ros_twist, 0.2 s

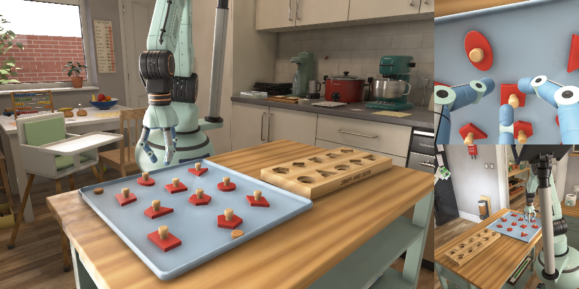R 284 -254 963, 1 1 -100, 60 80 1, 32, tips 0 -24 146, 21 12 147, -20 12 146. Base. Camera 1022 -637 1224, -76 59 -26, 61 79 0

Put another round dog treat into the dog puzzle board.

twist: {linear: {x: -0.071, y: -0.213, z: -0.009}, angular: {x: 0.01, y: 0.00, z: -0.11}}
gripper: {position: 0.032}
thumb: {thumb_x: 0.000, thumb_y: 0.000, thumb_z: 0.000}
index: {index_x: 0.000, index_y: 0.000, index_z: 0.000}
middle: {middle_x: 0.000, middle_y: 0.000, middle_z: 0.000}
cmd_vel: {linear: {x: 0.000, y: 0.000}, angular: {z: 0.00}}
